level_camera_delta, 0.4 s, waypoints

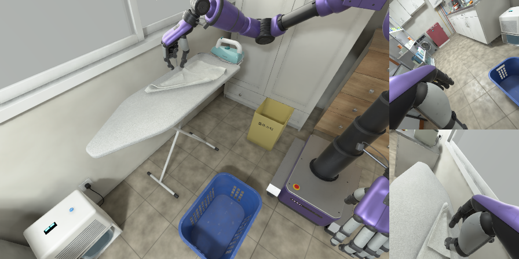R -115 578 1034, 1 100 1, -98 2 -18, 17, tips 26 51 218, 36 111 220, 3 76 130, -17 70 116, -37 68 105. L 586 800 215, 0 100 0, 62 0 78, 168, tips 26 19 216, 37 -182 218, 7 -183 219, -22 -184 213, -49 -181 180. Camera 1591, -1 75 66, 100 1 0

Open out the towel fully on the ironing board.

R522568490498498508501t500500500i500501500m498500500l500500499 L500500500500500500500i500500500m500500500
